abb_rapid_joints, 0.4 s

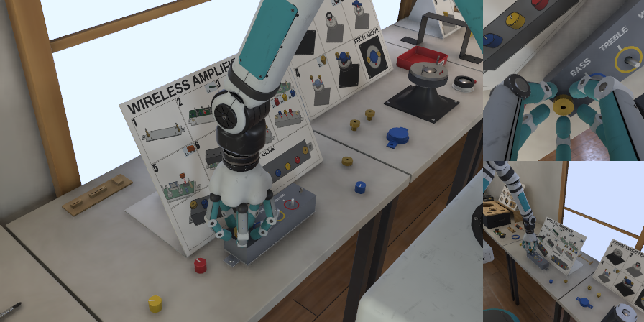R joints -6 33 123 -1 24 -166, 483 46 865, 0 0 -100, -99 13 0, 35, tips 0 -26 146, 24 -8 146, 15 21 147, -15 21 146, -24 -8 147. Torso joints 728. Base. Camera 14 549 1505, 55 -60 -58, -73 -68 0
MoveAbsJ [-6.3,32.8,123.3,-0.5,23.7,-165.7], vmax, fine, tool0;
g_MoveTo 35.3;
Set_thumb [0.0,-25.8,146.1];
Set_index [24.1,-8.1,146.4];
Set_middle [14.8,20.9,146.8];
Set_ring [-15.1,20.6,146.4];
Set_little [-24.5,-7.8,147.0];
Set_torso [728.3];
Set_base [0.0,0.0,0.0];

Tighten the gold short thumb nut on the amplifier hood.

MoveAbsJ [-6.2,33.2,123.3,-0.5,23.3,-165.5], vmax, fine, tool0;
g_MoveTo 31.8;
Set_thumb [0.0,-23.9,146.6];
Set_index [21.6,-6.6,146.4];
Set_middle [12.8,17.9,146.8];
Set_ring [-13.1,18.1,146.4];
Set_little [-20.5,-6.3,147.0];
Set_base [0.2,0.0,0.0];
